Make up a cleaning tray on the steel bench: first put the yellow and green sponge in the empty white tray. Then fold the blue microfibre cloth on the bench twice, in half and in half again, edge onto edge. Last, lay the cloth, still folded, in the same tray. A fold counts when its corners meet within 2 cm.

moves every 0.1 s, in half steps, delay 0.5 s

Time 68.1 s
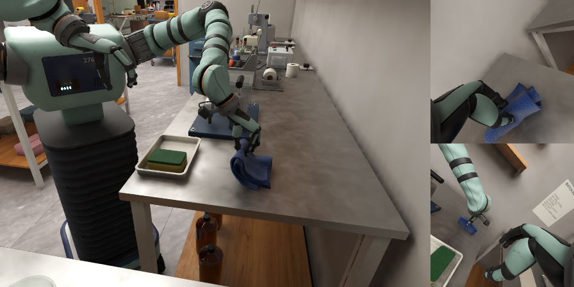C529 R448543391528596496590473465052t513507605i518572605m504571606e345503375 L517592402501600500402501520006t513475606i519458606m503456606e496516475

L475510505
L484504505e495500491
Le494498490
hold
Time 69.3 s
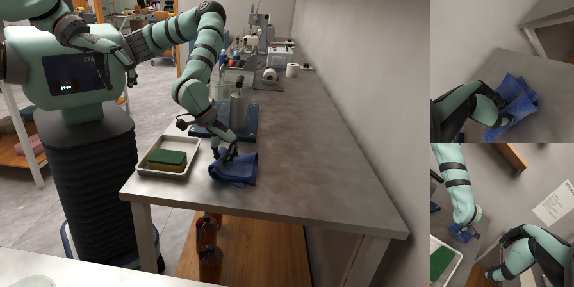C529 R448543391528596496590473465052t513507605i518572605m504571606e345503375 L506599404500600500402500520006t513475606i519458606m503456606e494516472

L494496501t500504499i500484502m500486500
L494496501t500514499i499478501m500477500
L492496502t500516500i499476499m500479500
L493494504t500513500
L495494503t500506499i500492498
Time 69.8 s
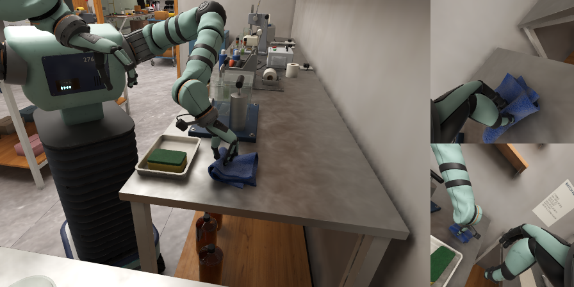C529 R448543391528596496590473465052t513507605i518572605m504571606e345503375 L506599404500600500402500520006t513475605i519457606m503456606e494516472

L494496501i500498500
L494496501
L494492501
L493480504t500500501
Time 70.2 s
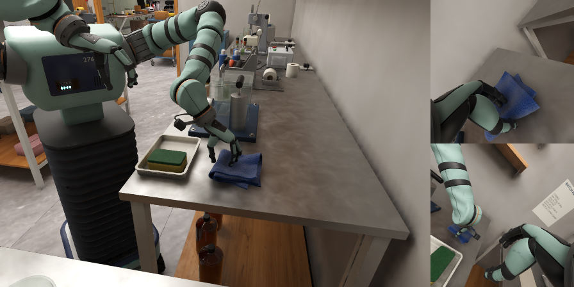C529 R448543391528596496590473465052t513507605i518572605m504571606e345503375 L505599404500600500402500520043t513489605i518433606m503433605e494515472

L495466503
L496460498
L499460491
L504472472500502500500
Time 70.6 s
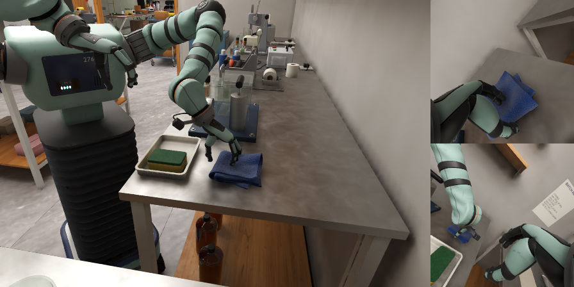C529 R448543391528596496590473465052t513507605i518572605m504571606e345503375 L504599404500600500402500520047t513490604i518431606m503431605e494515472

L512484451500506500500
L516494437500508500500
L517502434499508498500
L511506440499506498500
